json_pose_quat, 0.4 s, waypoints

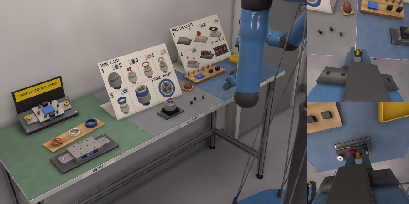R 600 -183 113, 2 0 -100, 17 -99 0, 23. L 393 80 85, 69 8 -72, 12 -99 0, 23. Base. Camera -947 1137 968, 79 -37 -50, -45 -89 -5
{"right": {"position": [0.600, -0.183, 0.113], "rotation": [0.001, 0.996, 0.085, 0.010], "gripper": 0.023}, "left": {"position": [0.393, 0.080, 0.085], "rotation": [0.024, -0.925, -0.054, -0.374], "gripper": 0.023}, "base": [0.000, 0.000, 0.000]}

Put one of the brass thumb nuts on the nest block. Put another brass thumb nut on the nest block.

{"right": {"position": [0.550, -0.121, 0.117], "rotation": [-0.001, 0.991, -0.131, 0.001], "gripper": 0.001}, "left": {"position": [0.320, 0.071, 0.103], "rotation": [0.012, -0.987, -0.055, -0.150], "gripper": 0.000}}
